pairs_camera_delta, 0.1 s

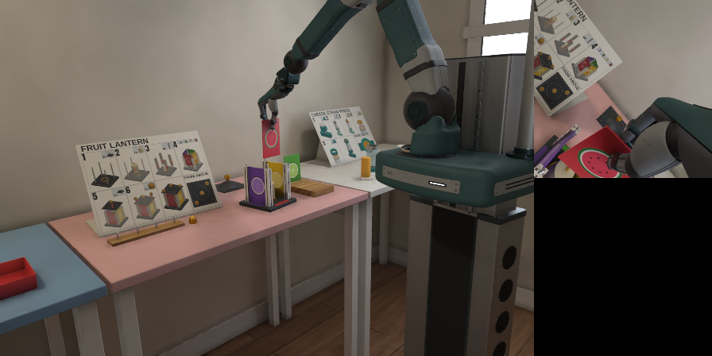R 10 -179 1362, 7 95 32, -73 -17 66, 0, tips 15 38 124, 21 52 125, 4 53 125. Base. Camera 437, -4 -97 -24

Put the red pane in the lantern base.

position x=+16 y=+14 z=-7 rotation rx=+0.9 ry=-0.5 rz=-0.1 thumb thumb_x=+2 thumb_y=+7 thumb_z=-2 index index_x=-1 index_y=-6 index_z=-2 middle middle_x=+0 middle_y=-2 middle_z=-1 | base forward=+0 left=+0 turn_left=+0.0
